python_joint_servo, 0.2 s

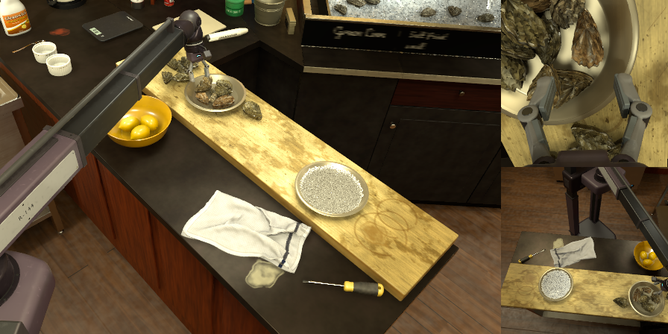R joints 20 256 260 -15 -100 -59, 934 -382 91, -25 -18 -95, -60 80 1, 49. Torso joints 777. Camera -454 -525 1093, 69 -3 -72, 2 -100 6
arm.servo_j([0.356, 0.256, 0.260, -0.265, -1.745, -1.025])
arm.gripper.move(0.049)
torso.move(0.777)

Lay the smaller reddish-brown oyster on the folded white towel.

arm.servo_j([0.364, 0.251, 0.255, -0.232, -1.714, -1.047])
